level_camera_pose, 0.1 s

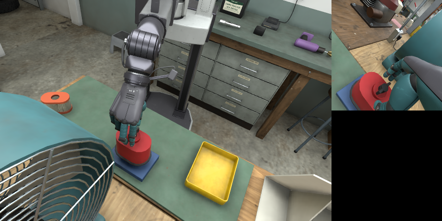R -31 454 352, 1 100 0, -24 0 -97, 55, tips 15 13 122, 24 82 123, 6 83 123, -9 32 78, -18 32 70. Camera 610, 9 71 70, 99 -13 0
R492613338501600500476500403055t500500500i500500500m500500500r500500500l500500500

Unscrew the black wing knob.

R492613338500600500447500415055m500499500
